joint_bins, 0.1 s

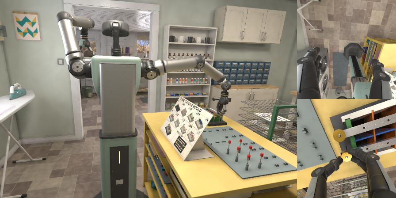R joints 33 108 -93 55 -41 44 70, 80 -875 945, 2 0 -100, 97 -22 2, 17, tips 0 -17 144, 23 11 145, 0 17 147, -23 78 145. L joints 161 18 -144 86 -84 65 -141, 507 224 1361, 0 0 -100, 0 -100 0, 126, tips 0 76 145, 23 -74 147, 0 -74 147, -23 -74 147. Torso joints 786. Base. Camera -1138 54 1432, 94 -23 -26, -23 -97 3

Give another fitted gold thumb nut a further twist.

137 127 126 125 119 125 150 3 128 128 128 128 128 128 128 128 128 128 128 128 128 128 128 128 128 128 128 255 128 128 128 128 128 128 128 128 128 128 128 128 128 128 128 128
